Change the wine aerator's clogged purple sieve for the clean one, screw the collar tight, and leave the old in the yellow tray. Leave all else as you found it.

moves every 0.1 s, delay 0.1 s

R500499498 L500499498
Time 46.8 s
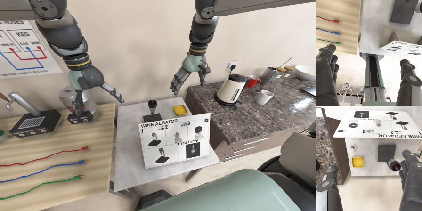C545 R534570358500600500404500470126t500425645i523574647m500574647r477574647e586486302 L444569326500600500595500530126t500576645i523426647m500426647r477426647e398495268

B501495500
B504484500
B507469500
B510457500
L509500504 B511450500
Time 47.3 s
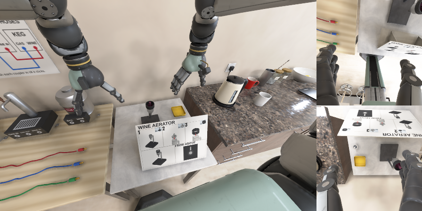C545 R535570358501600500404501470126t500425645i523574647m500574647r477574647e587486302 L444569327501600500595499530126t500576645i523426647m500426647r477426647e398495269

B511450499
B510456500
B507468500
B504483500
hold
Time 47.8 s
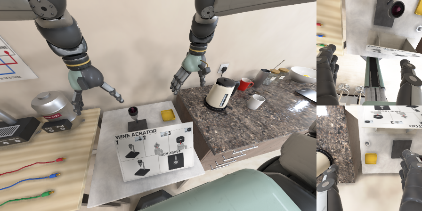C545 R533571357499600499404499470126t500425645i523574647m500574647r477574647e583486300 L443569326499600499595501530126t500576645i523426647m500426647r477426647e394495266

hold
hold
R503501501
hold
hold
